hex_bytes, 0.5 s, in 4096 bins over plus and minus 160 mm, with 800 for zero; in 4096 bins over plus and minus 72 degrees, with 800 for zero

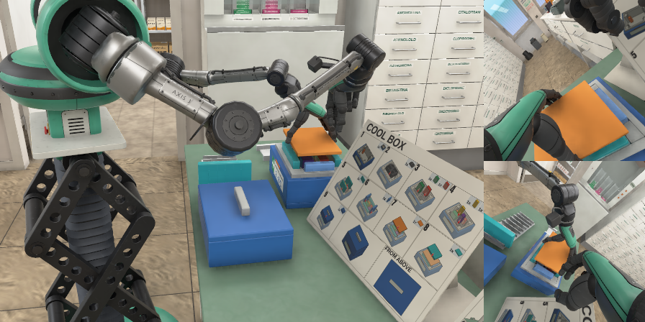R 237 373 1052, 2 100 2, -9 -1 100, 26, tips 15 26 124, 24 68 126, 7 67 125, -10 40 66, -21 39 59. L 204 483 1213, -1 100 0, -99 -1 -14, 96, tips 15 21 119, 21 -113 120, 4 -113 121, -12 -113 119, -28 -106 101. Base. Camera 630, 0 41 91, 100 -1 0

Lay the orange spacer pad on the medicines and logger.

800800800800800800B9380080080080080080080080080080080080080080080081F7F08597FA7F880E0007FA8127F98048107FD80A80C807800800800800800800800800800
